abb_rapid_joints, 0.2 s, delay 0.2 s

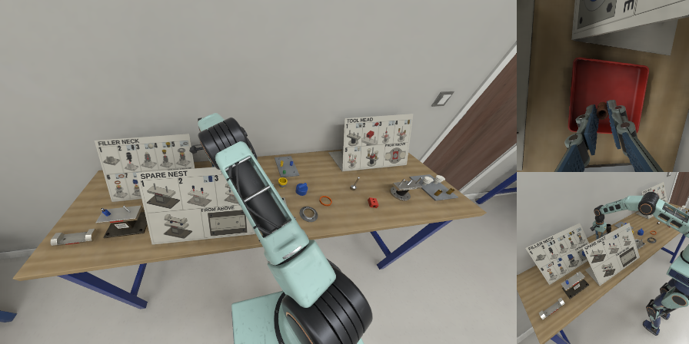R joints -24 60 -16 57 17 59 79, 690 200 85, 11 4 -99, 94 33 12, 17. Torso joints 435. Base. Head -12 43. Camera 1 118 696, 72 -15 -68, -20 -98 0
MoveAbsJ [-24.3,60.2,-16.2,56.5,16.8,58.5,79.4], vmax, fine, tool0;
g_MoveTo 16.8;
Set_torso [434.7];
Set_base [0.0,0.0,0.0];
Set_head [-11.6,43.0];

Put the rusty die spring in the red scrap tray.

MoveAbsJ [-24.3,63.0,-15.8,56.6,17.1,55.3,79.4], vmax, fine, tool0;
g_MoveTo 8.7;
Set_base [0.0,0.2,0.0];
